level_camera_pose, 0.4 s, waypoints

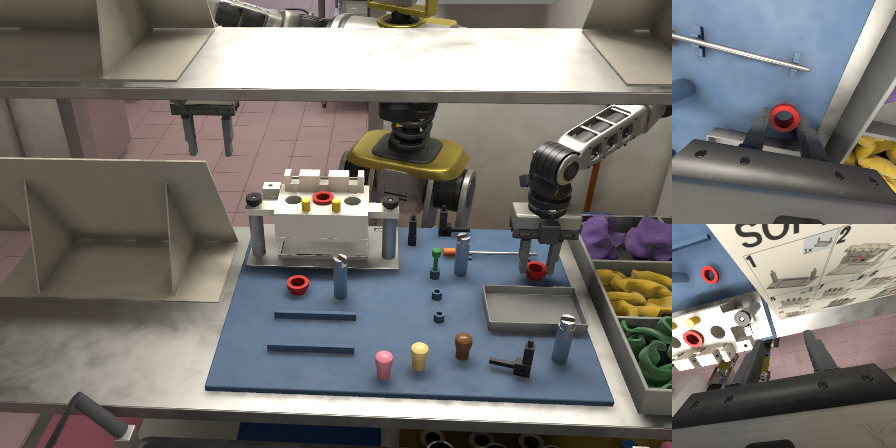R -234 525 1076, 0 100 0, -100 0 7, 54. L 353 716 965, 0 100 0, 100 0 -7, 37. Base. Camera 1637, -1 54 84, 100 2 0
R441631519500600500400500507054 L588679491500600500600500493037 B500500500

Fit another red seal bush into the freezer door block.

L587670492500600500600500493032
